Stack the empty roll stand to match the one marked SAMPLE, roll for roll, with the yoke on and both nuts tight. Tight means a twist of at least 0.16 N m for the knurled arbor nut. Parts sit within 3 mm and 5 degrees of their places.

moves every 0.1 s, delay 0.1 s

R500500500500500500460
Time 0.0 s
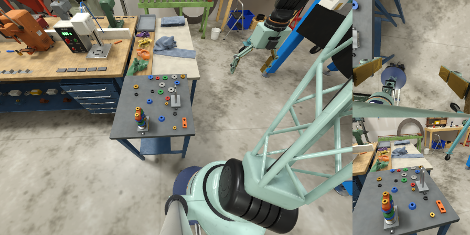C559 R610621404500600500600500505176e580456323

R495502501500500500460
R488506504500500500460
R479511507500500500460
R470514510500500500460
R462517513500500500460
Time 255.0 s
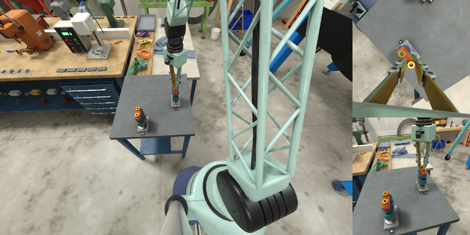C559 R501652415500600500418500558032e522472348

R500500500500469500500
R500500500500485500500
hold
hold
R500500500500500500468
hold
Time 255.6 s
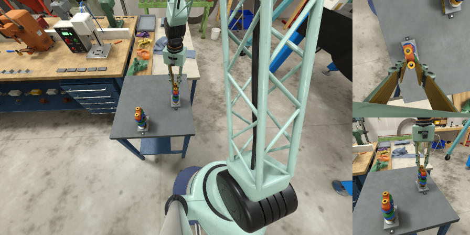C559 R501651415500600500405500532032e522472348

hold
hold
hold
hold
R500500500500508501500
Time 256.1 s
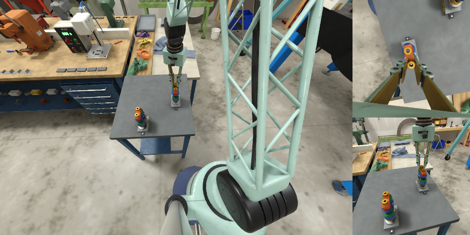C559 R501652415500600500405500532025e522472348

R500500500500524501500
R500500500500536500500
R500500500500540500500
R500500500500540500500
R500500500500539500500
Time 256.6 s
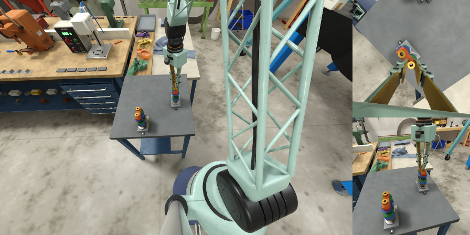C559 R501652415500600500443500582025e522472348

R500500500500539500500
R500500500500540500500
R500500500500540500500
R500500500500539500500
R500500500500539501500
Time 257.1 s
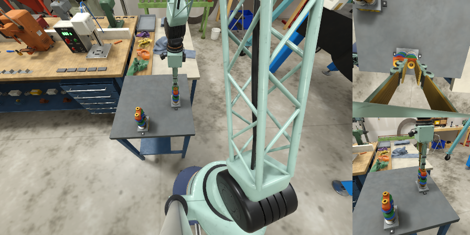C559 R501652415500600500516500599025e522472348

R500500500500540500500
R500500501500540500500
R500500501500539500500
R500500500500539500500
R500500500500540500500
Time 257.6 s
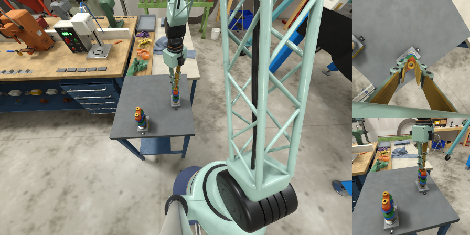C559 R500652415500600500581500559025e522472348

R500500500500540500500
R500500500500539500500
R500499500500539500500
R500499500500539500500
R500499500500540500500
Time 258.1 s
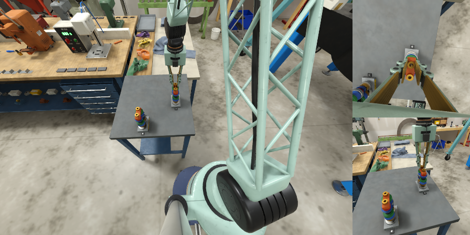C559 R500652415500600500600500493025e522472348

R500499500500540500500
R500499500500540500500
R500499500500539500500
R500499500500539500500
R500499500500540500500
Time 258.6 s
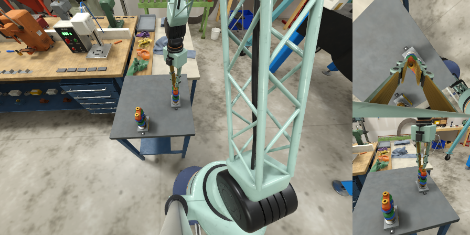C559 R500652415500600500567500426025e522472348

R500499500500540500500
R500499500500539500500
R500499500500539500500
R500499500500540500500
R500499500500540500500
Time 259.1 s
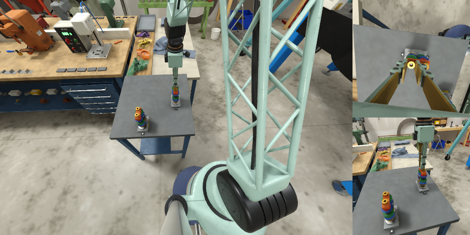C559 R501652415500600500495500400025e522472348

R500499500500539500500
R500499500500539500500
R500499500500540500500
R500499500500540500500
R500499500500533500500
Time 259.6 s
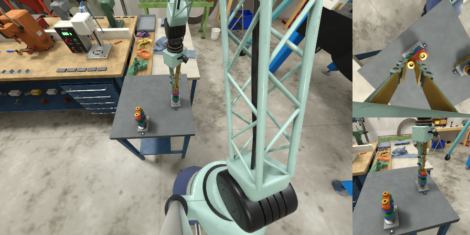C559 R501652415500600500427500432025e522472348

R500499500500517500500
hold
hold
R500499500500500500514
R500499500500500500507
hold
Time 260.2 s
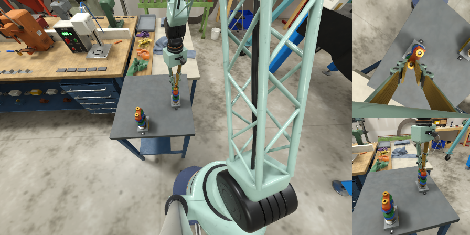C559 R501652415500600500413500451025e522472348

hold
hold
hold
hold
hold
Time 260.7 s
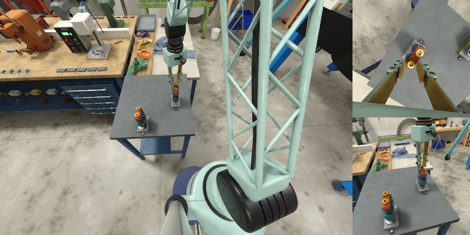C559 R501652415500600500413500450032e522472348

R500500500500499500500
R500500500500486500500
R500500500500470500500
R500500500500462500500
R500500500500460500500
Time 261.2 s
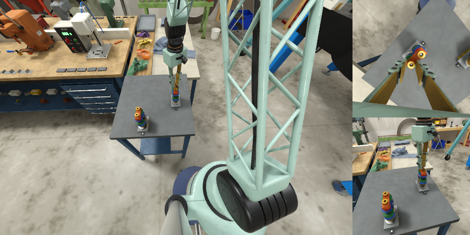C559 R501652415500600500427500432032e522472348

R500500500500460500500
R500500500500461500500
R500500500500461500500
R500500500500460500500
R500500500500460500500
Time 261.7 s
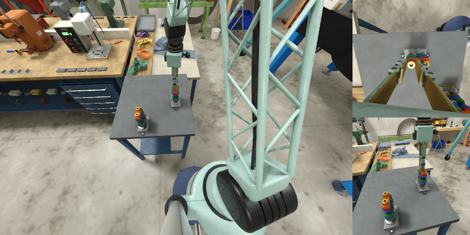C559 R500652415500600500503500400032e522472348

R500500500500461500500
R500500500500461500500
R500500500500461500500
R501500500500461500500
R501500500500460500500
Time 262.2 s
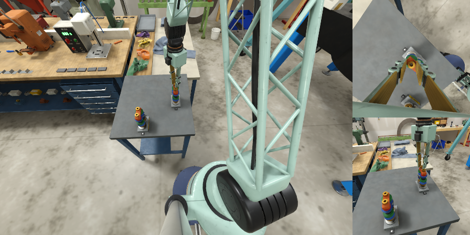C559 R500652415500600500567500426032e522472348

R500500500500460500500
R500500500500461500500
R500500500500461500500
R500500500500460500500
R499500500500460500500
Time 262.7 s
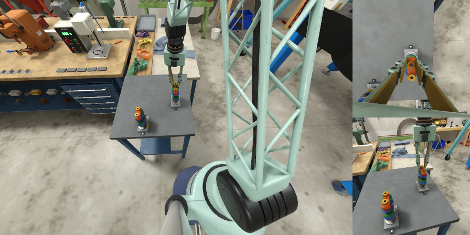C559 R501652415500600500600500493032e522472348

R500500500500461500500
R500500500500461500500
R500500500500461500500
R500500500500460500500
R500500500500460500500
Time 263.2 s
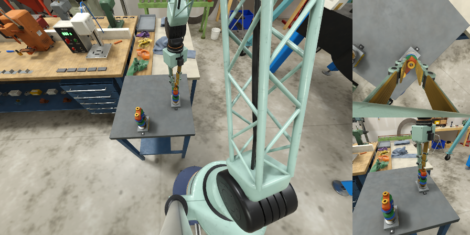C559 R500652415500600500576500565032e522472348

R500500500500461500500
R500500500500461500500
R500500500500461500500
R500500500500460500500
R500500500500460500500
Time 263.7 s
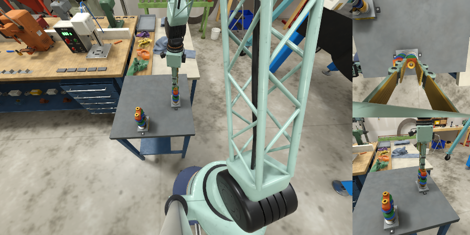C559 R500652415500600500509500600032e522472348

R500500500501461500500
R500500500501461500500
R500500500500461500500
R500500500500460500500
R501500500500460500500
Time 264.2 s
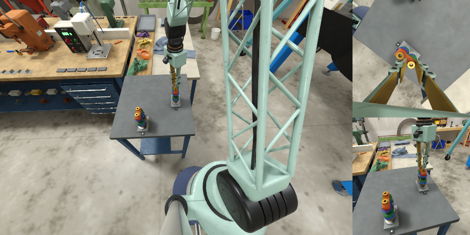C559 R501652415500600500431500572032e522472348

R500500500500461500500
R500500500500473500500
R500500500500490500500
hold
R500500500500500500468
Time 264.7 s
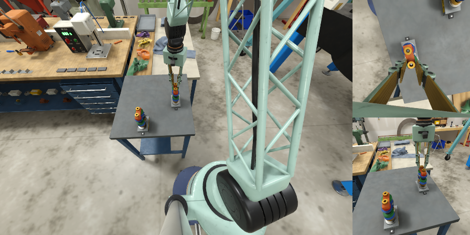C559 R501651415500600500405500532032e522472348

hold
R500500500
hold
hold
hold
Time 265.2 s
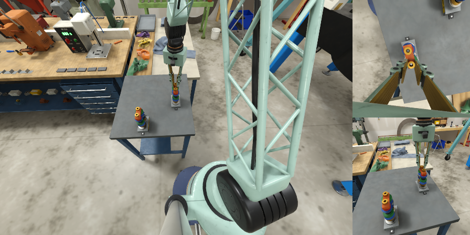C559 R501652415500600500405500531025e522472348

R500500500500501500500
R500500500500513500500
R500500500500529500500
R500500500500538500500
R500500500500539500500
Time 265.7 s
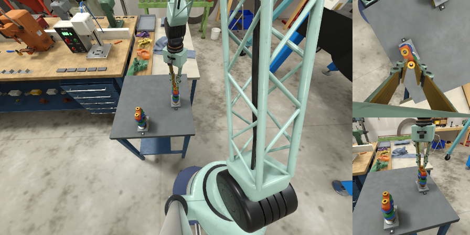C559 R501652415500600500424500564025e522472348

R500500500500539500500
R500500500500540500500
R500500500500540500500
R500500500500539500500
R500500500500539500500
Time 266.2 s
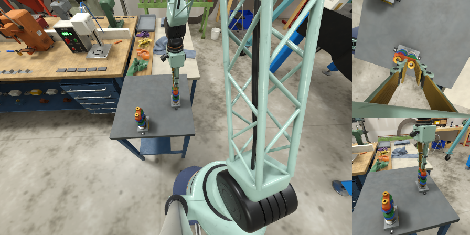C559 R501652415500600500483500598025e522472348

R500500500500540500500
R500500500500540500500
R500500500500539500500
R500500500500539500500
R501500500500540500500
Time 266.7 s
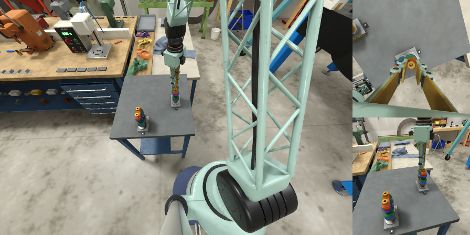C559 R500652415500600500563500578025e522472348

R501500500500539500500
R500500500500539500500
R500500500500540500500
R500500500500540500500
R501500500500539500500
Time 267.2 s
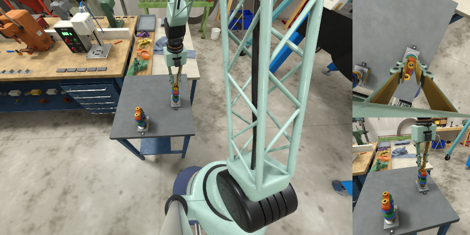C559 R500652415500600500598500519025e522472348

R500500500500539500500
R500500500500540500500
R500500500500540500500
R501500500500539500500
R501499500500539500500
